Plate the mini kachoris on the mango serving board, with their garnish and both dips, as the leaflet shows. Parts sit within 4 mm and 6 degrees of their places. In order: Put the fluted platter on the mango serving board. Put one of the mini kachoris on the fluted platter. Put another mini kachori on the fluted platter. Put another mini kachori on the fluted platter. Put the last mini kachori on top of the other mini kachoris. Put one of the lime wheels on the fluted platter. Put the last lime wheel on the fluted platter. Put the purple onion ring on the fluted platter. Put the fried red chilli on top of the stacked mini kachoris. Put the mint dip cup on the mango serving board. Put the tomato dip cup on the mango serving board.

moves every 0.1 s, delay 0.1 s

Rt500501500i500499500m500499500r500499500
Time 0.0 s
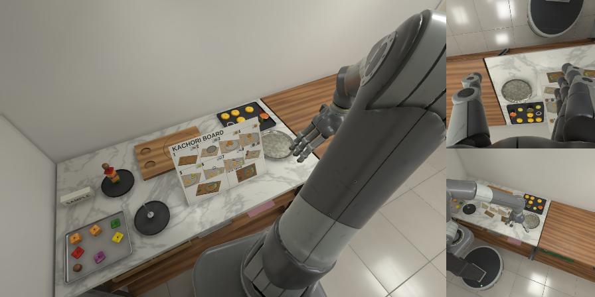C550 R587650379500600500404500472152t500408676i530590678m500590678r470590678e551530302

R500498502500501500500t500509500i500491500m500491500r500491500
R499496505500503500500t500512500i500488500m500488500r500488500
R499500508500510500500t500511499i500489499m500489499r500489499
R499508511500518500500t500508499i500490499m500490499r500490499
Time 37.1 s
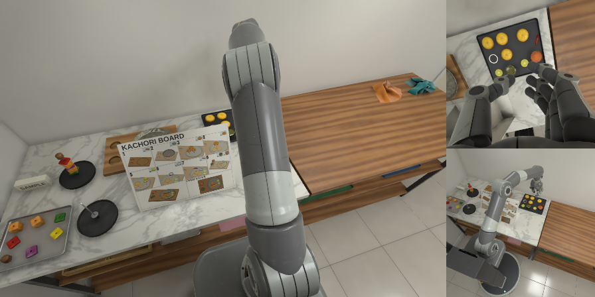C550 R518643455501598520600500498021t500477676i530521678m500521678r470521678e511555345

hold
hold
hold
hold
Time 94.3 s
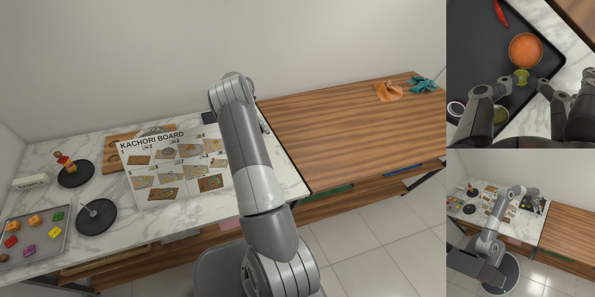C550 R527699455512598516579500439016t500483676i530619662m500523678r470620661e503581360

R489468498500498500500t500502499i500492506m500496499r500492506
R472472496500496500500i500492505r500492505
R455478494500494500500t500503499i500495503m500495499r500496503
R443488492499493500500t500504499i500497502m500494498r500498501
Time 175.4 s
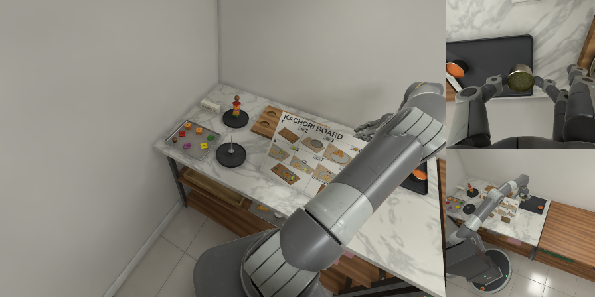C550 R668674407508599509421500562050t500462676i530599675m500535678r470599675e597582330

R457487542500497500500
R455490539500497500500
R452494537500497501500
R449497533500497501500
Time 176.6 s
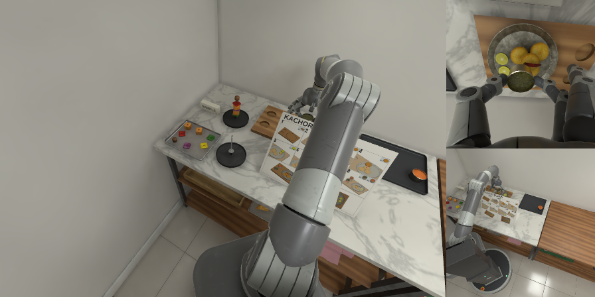C550 R599673447506599510413500549049t500462676i530599675m500535678r470598675e568574350

R442508521500497500500e476504512
R442509520500497500500
R445509520501497500500
R448512518
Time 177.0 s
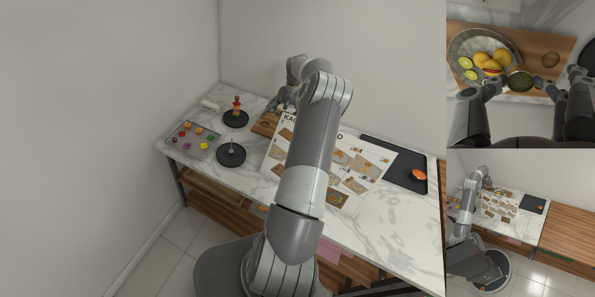C550 R573677456506599510411500545049t500462676i530599675m500535678r470598675e557576356

R455515515500498501500
R466519512
R480521508500499500500
R492518503501499500500
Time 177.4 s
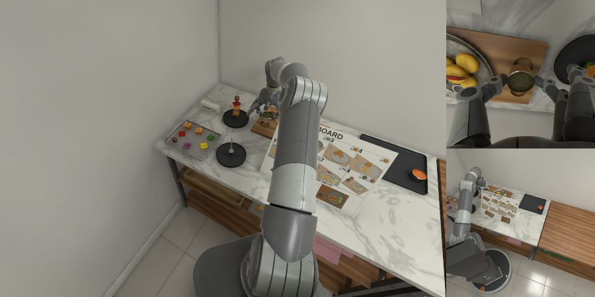C550 R555685462505599510410500543049t500462676i530599675m500535678r470598675e547583361

R499512500
R501506499
R500503500
hold
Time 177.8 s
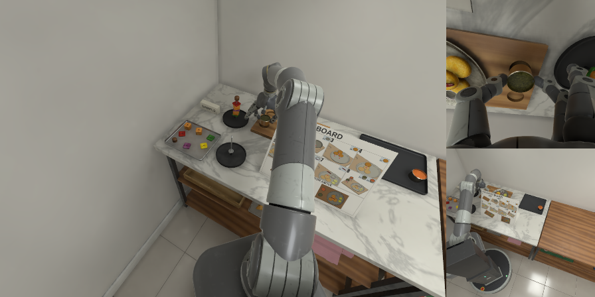C550 R554690463505599511410500543049t500462676i530599675m500535678r470598675e546586363

hold
hold
R500506499
R500513499
R501513500
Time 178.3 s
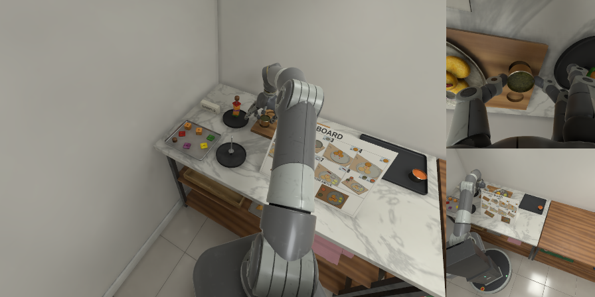C550 R554691463505599511410500543049t500462676i530599675m500535678r470598675e547586363

R501508500
R500504500
R500502500
hold
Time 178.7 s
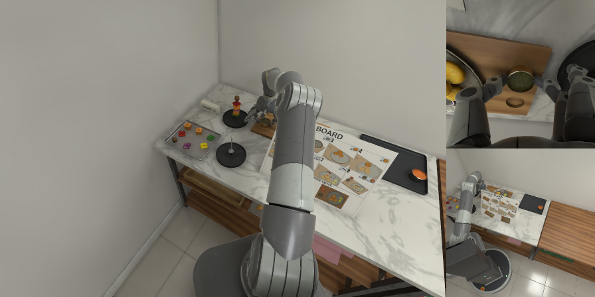C550 R554696463505599511410500543049t500462676i530599675m500535678r470598675e547589364

hold
hold
Rt500504499m500494499
Rt500500501m500499500
Rt500498500m500501500
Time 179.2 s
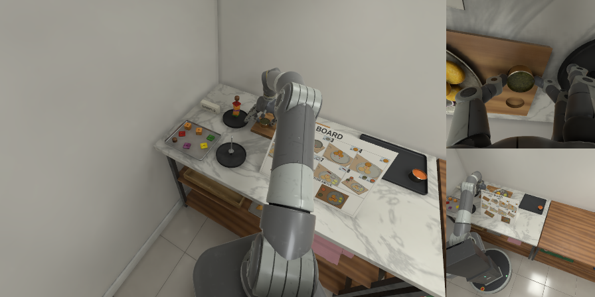C550 R554696463505599511410500543050t500462676i530599675m500536678r470598675e547589364

Rt500497500m500502500
Rt500496500m500504500
Rm500504500
Rt500497500i500507496r500508496
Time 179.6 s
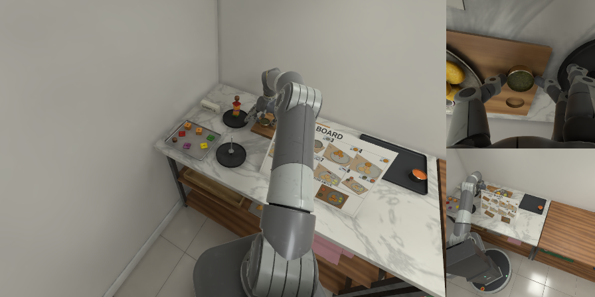C550 R554696463505599511410500543057t500459676i530599675m500539678r470598675e547589364

Ri500514491m500502500r500515491
Ri500515491r500515491
Ri500514490m500501500r500512491
R500495499i500512490r500510492
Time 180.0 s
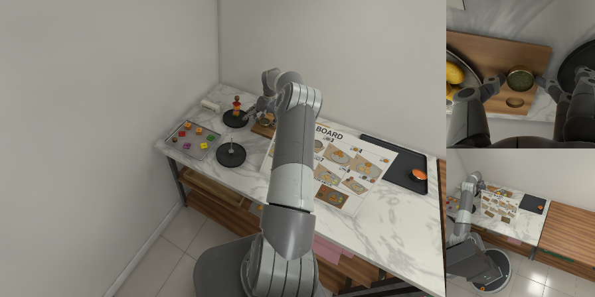C550 R554696463505599511410500543061t500457676i530613667m500541678r470613667e547589364

R500485499i500509492r500509492
R506476498i500506495r500508493
R516471495500501499500r500505496
R531474491501502499500i500502499
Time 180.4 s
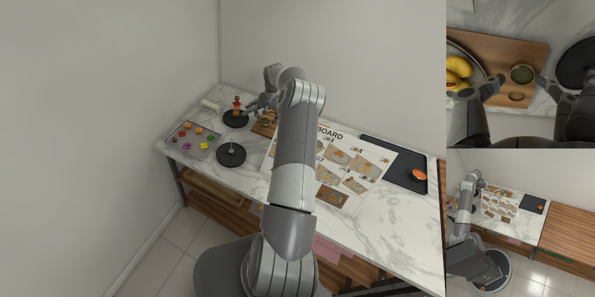C550 R557688462505599511410500543061t500456676i530624658m500541678r470623658e547585363

R547480487502503499500
R557487483502504499500
R561491481502505499500
R561494481502505499500
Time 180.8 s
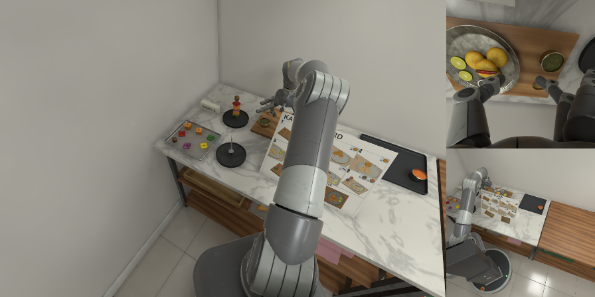C550 R578680456508599514412500547062t500456676i530624658m500541678r470625657e555577356

R561495482502505498500
R561496481503505498500
R561495482503505498500
R561495481503506498500
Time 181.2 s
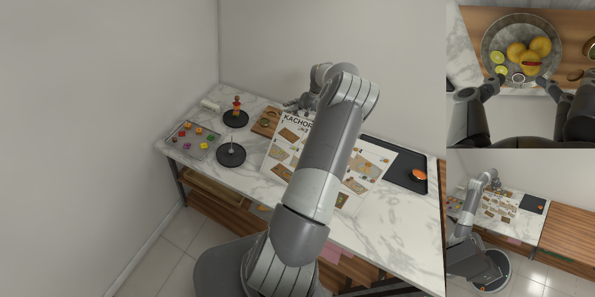C550 R605678448511598517416500554062t500456676i530624658m500541678r470625657e567573349

R560496480503506498500
R560497478503506497500
R559497476503506497500
R558499473503506497500
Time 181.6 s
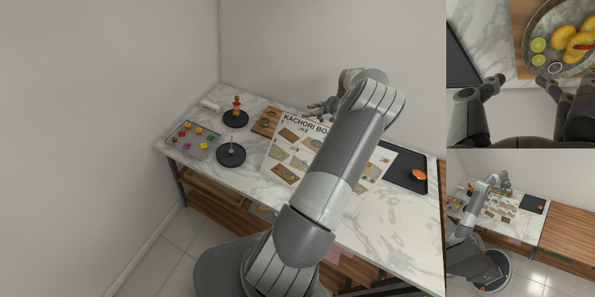C550 R632676438516597520421500562062t500456676i530624658m500541678r470625657e577574343

R557500470503506497500
R555502466503506497500e524501478
R552503464503506497500
R551504462503506497500
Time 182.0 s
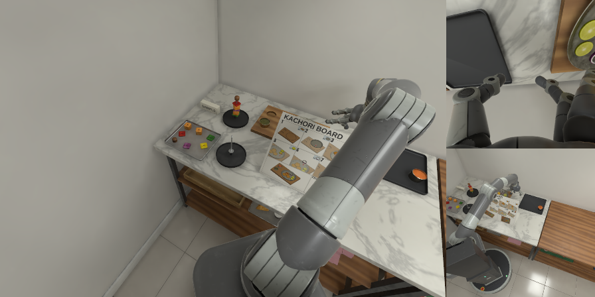C550 R658677424522595523427500569062t500456676i530624658m500541678r470625657e587575335

R550504462503506497500
R550504460503506497500
R550504460503505497500
R550504460502505497500
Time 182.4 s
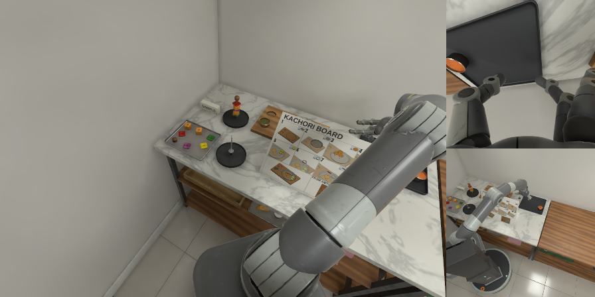C550 R680679407528593525434500575062t500456676i530624658m500541678r470625657e596576326

R549505461502505497500
R549506462502505497500
R547507462502504498500
R542509466501503498500
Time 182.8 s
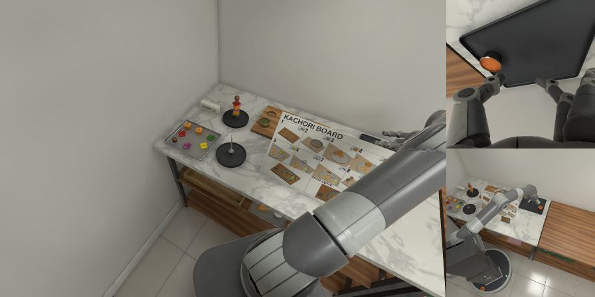C550 R702681390533591525440500580062t500456676i530624658m500541678r470625657e605582317

R535511472501503498500
R524513481501503498500
R512515491
R503513497
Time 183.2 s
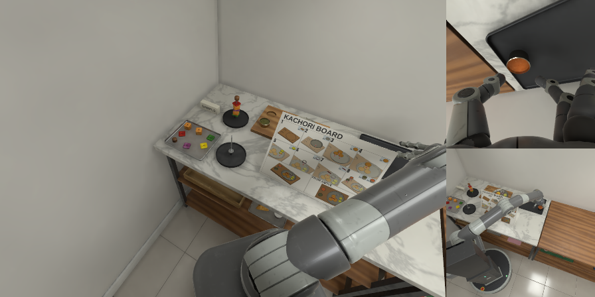C550 R716686379536590525443500582062t500456676i530624658m500541678r470625657e612592312

R500508500
hold
hold
hold
R499506499t500496500m500504500
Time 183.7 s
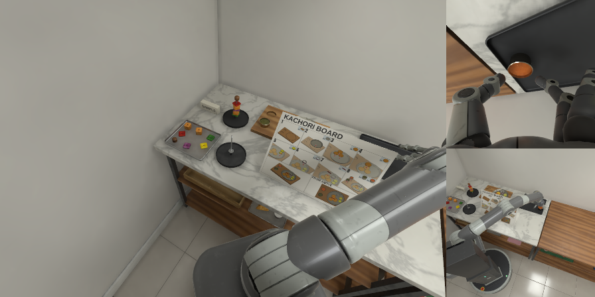C550 R716689379536590525443500582062t500456676i530624658m500541678r470625657e612594312

R499512498
R499514499t500497500m500503500
R499512500
R499509500
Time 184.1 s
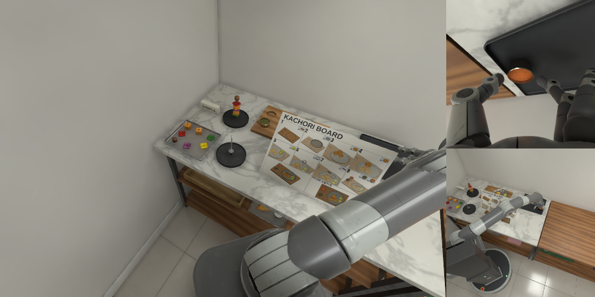C550 R716694378536590525443500582068t500453676i530624658m500544678r470625657e613596312

R500506499
R500504499
R500502500
hold
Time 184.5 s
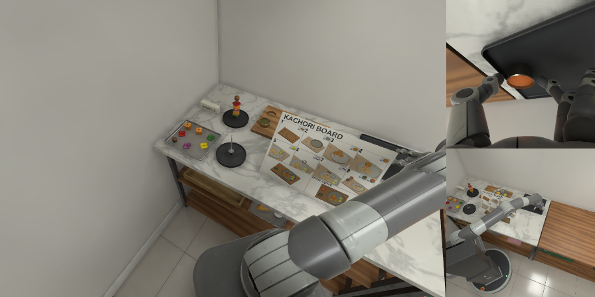C550 R716697378536590525443500582068t500453676i530624658m500545678r470625657e613597312

hold
hold
Rt500505500m500495500
hold
Rt500505500m500495500
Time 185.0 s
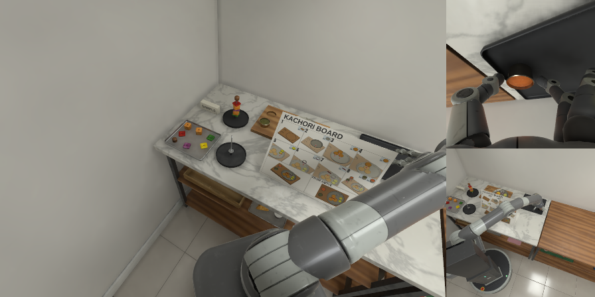C550 R716697378536590525443500582064t500455676i530624658m500543678r470625657e613598312

Rt500505500m500495500
Rt500505500m500495500
Rt500505500m500495500
Rt500505500m500495500
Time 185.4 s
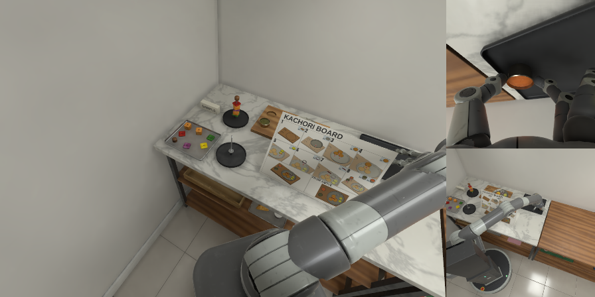C550 R716697378536590525443500582053t500460676i530624658m500537678r470625657e613598312

Rt500501500m500499500
Rt500503499i500499500m500494499r500499501
Rt500506498i500496503m500489497r500495504
Rt500508498i500492506m500487497r500491507
Ri500493505
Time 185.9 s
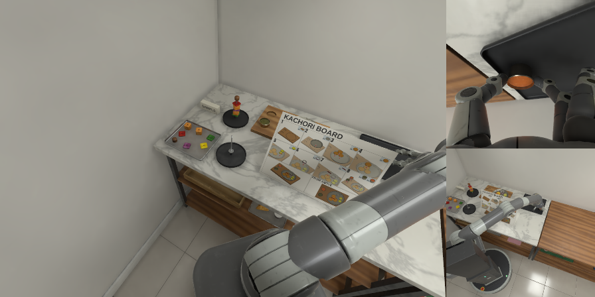C550 R716697378536590525443500582050t500462676i530617664m500535678r470621660e613598312

Rt500508498i500496503r500492506
Ri500499501r500492505
Ri500501500r500492505
Rr500492505
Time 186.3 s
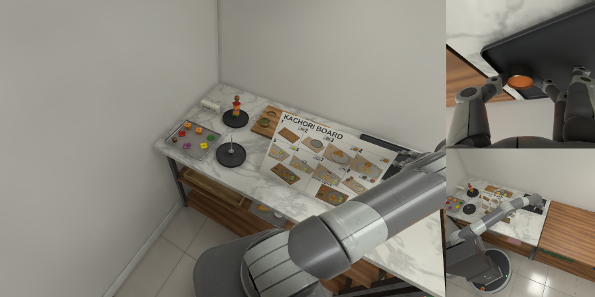C550 R716697378536590525443500582049t500462675i530608670m500535678r470611667e613598312

Rt500508499r500492505
Ri500497502r500492505
Ri500496502r500491504
R499495500
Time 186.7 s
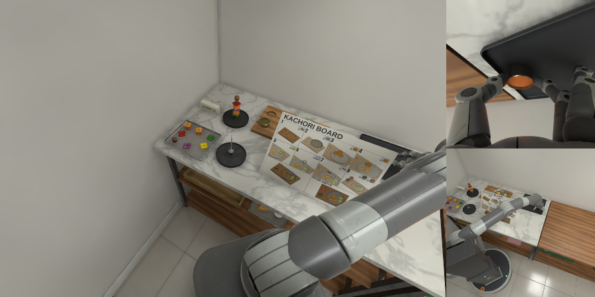C550 R716697378536590525443500582049t500462676i530607671m500535678r470601673e613598312

R499487500i500498501r500495502
R496479504i500496502
R488476511500499500500
R477478521500498500500
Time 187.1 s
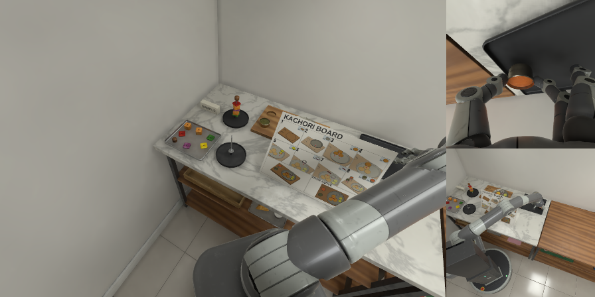C550 R715691380537590525443500582049t500462676i530602673m500535678r470595676e612594312

R466483531500497500500i500496502
R458490539500496500500
R455495543500496500500
R454497544499496501500
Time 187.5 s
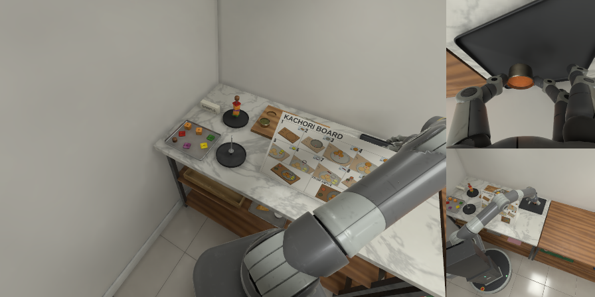C550 R699685394536589527439500579049t500462676i530598675m500535678r470595676e606583317

R453498543499495501500
R453499543500494500500i500498500
R453498544500494500500
R453498544500494500500i500498501
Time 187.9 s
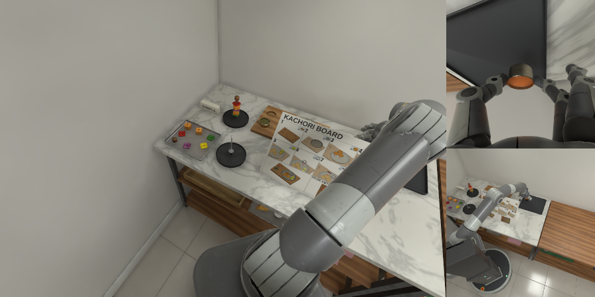C550 R678684414533590530433500574049t500462676i530596676m500535678r470595676e597578327

R453499544500494500500
R454499543500494500500
R454498543500494500500
R453499543501494501500
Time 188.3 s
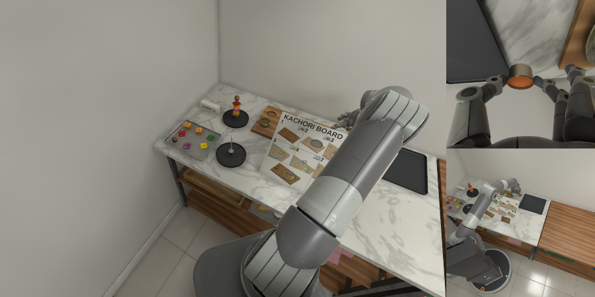C550 R657683434530590532426501568049t500462676i530595676m500535678r470595676e587577337

R452499543501494501500
R452498541500494500500
R450498540500494499500
R448500537500494500500
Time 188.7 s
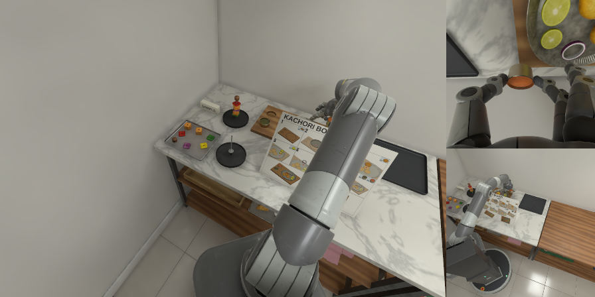C550 R636683452527590535420500561049t500462676i530595677m500535678r470595676e578580346

R446500534501494500500
R444500530501494500500
R442501527500494500500
R441501524500495500500
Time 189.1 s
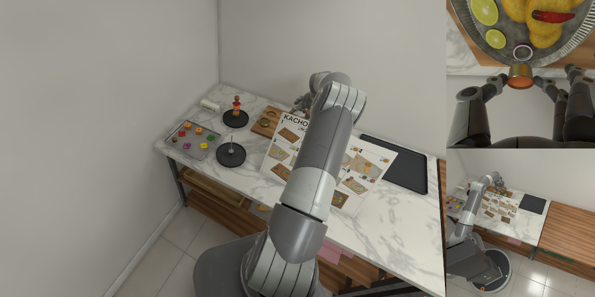C550 R611683467524590538415500553049t500463676i530595677m500535678r470595676e567582354

R441502522500495500500
R441502520500495500500
R443503519501495500500
R449504518501496500500
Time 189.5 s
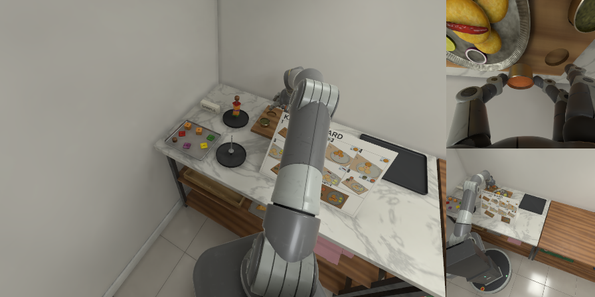C550 R585684477521590539411500546049t500463676i530595677m500535678r470595676e554584360

R457506515500497500500
R469509510
R483512505500499501500
R493510503
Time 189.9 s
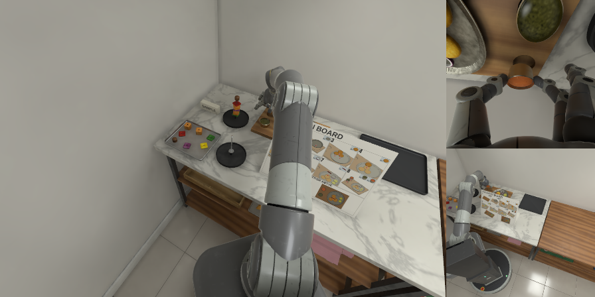C550 R568688482519590540410500543049t500463676i530595677m500535678r470595676e545588364

R498505501
R499502500
hold
hold
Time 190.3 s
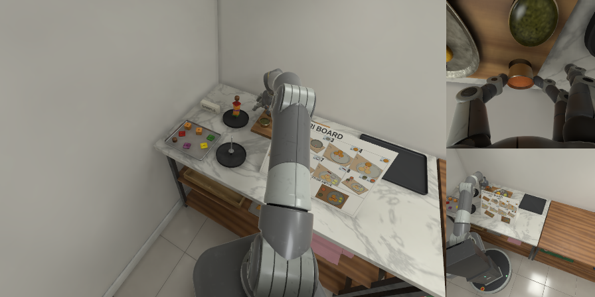C550 R567690483519590540410500543049t500463676i530595677m500535678r470595676e544590365

R501506499
R500512499
R500513499
R500509500
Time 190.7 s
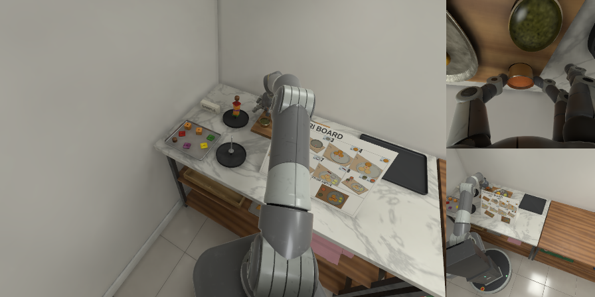C550 R567694483519590540410500543049t500463676i530595677m500535678r470595676e544591365

R500505499
hold
R500500500
hold
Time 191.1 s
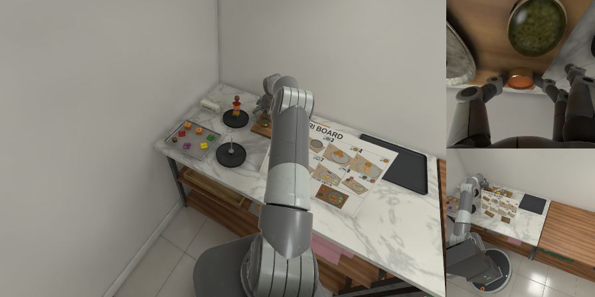C550 R567696483519590540410500543049t500463676i530595677m500535678r470595676e544593366

hold
Rt500506499m500491498
Rt500502500m500497500
Rt500499500m500501500
Rt500498500m500502500
Rt500496500m500503500
Rt500495500m500504500
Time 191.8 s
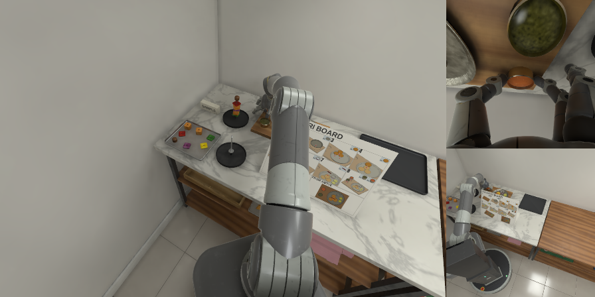C550 R567696483519590540410500543053t500461676i530595677m500537678r470595676e544593366

Rt500495500i500514492m500504500r500514493
Ri500517491r500517491
Rt500498500i500517490r500516490
Ri500515490r500516489
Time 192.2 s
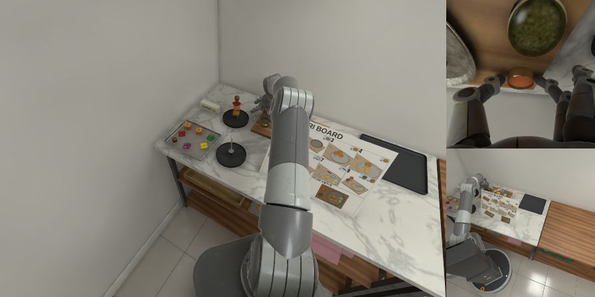C550 R567696483519590540410500543061t500456676i530609669m500541678r470608669e544593366

R500499500i500510492r500512491
R500491500i500509492r500509493
R501481498i500506495
R504472493498500500500
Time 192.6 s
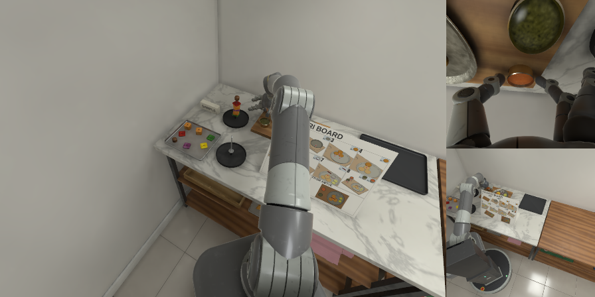C550 R567693483519590540410500543062t500456676i530622659m500541678r470623659e544592365

R509467486495501502500r500502499
R516464476491503504500
R521463467488504506500
R523464463487505507500
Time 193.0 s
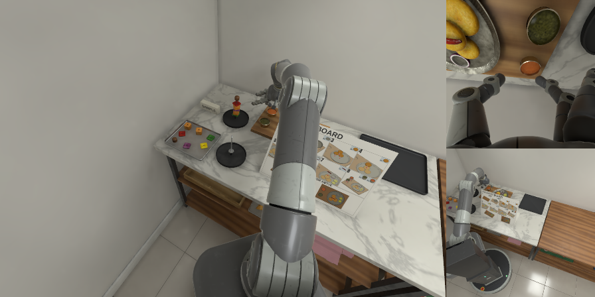C550 R572679474516594531411500545062t500456676i530625657m500541678r470624657e547582361

R523468464487505507500
R521473469488504507500
R517477474491503505500
R511482482494502503500
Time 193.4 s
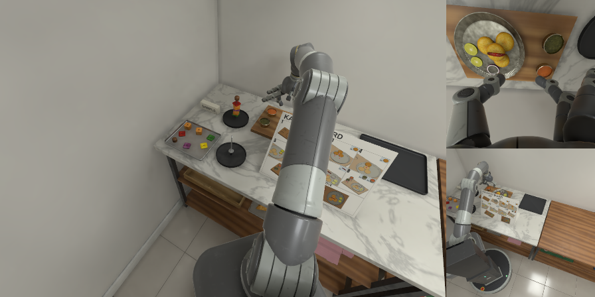C550 R582665460508599515414499551062t500456676i530625657m500541678r470624658e554575356

R506487489496501502500
R503492495
R501496498
hold
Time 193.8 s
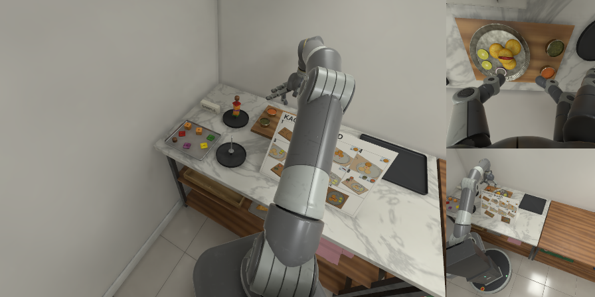C550 R584660455506599511414500552062t500456676i530625657m500541678r470624658e556573354

hold
hold
hold
hold
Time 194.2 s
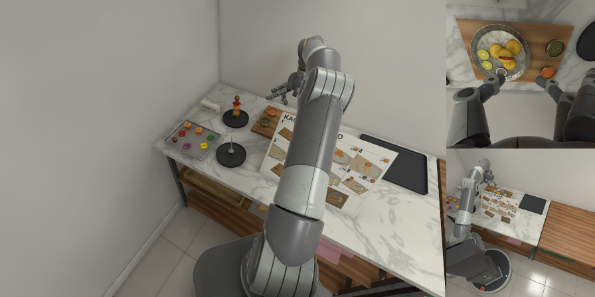C550 R584660455506599510414500552062t500456676i530625657m500541678r470624658e556573354

hold
hold
hold
hold
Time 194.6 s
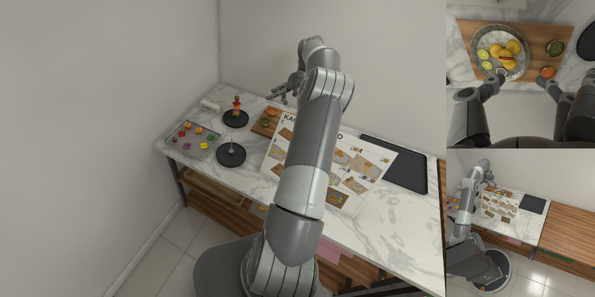C550 R584660455506599510414500552062t500456676i530625657m500541678r470624658e556573354

done
